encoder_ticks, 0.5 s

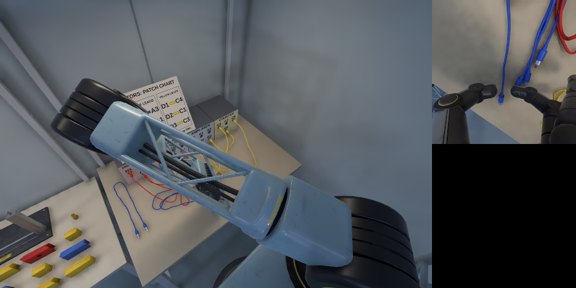R joints -27 74 -27 124 133 19 -82, 495 -72 26, 2 -22 -97, 82 -56 14, 24, tips 0 -25 158, 30 124 157, 0 23 160, -30 124 157. Torso joints 816. Camera 142 217 952, 51 -42 -75, -64 -77 0
1738,2893,1739,3456,3565,2259,1118,24,0,-25,158,30,124,157,0,23,160,-30,124,157,816

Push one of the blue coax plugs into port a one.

1880,2750,1862,3481,3434,2014,1139,25,0,-25,158,30,124,157,0,23,160,-30,125,157,817
